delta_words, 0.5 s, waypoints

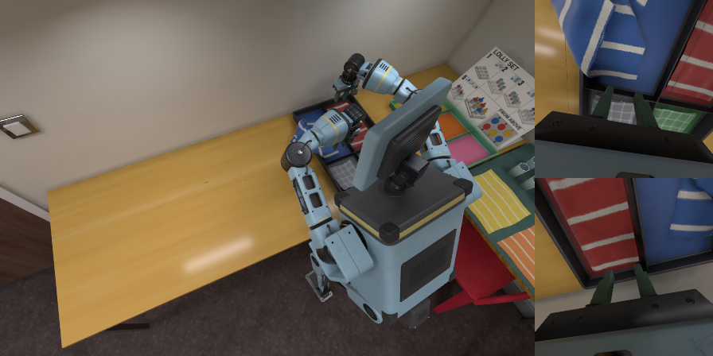R 404 1016 989, -1 100 3, -93 0 -38, 36. L 371 1035 716, 0 100 0, 91 0 40, 36. Base. Camera 1943, 4 89 46, 100 -4 0

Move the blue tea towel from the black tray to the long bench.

R right 0 L right 14 away 6 tipaway 0 B502519497
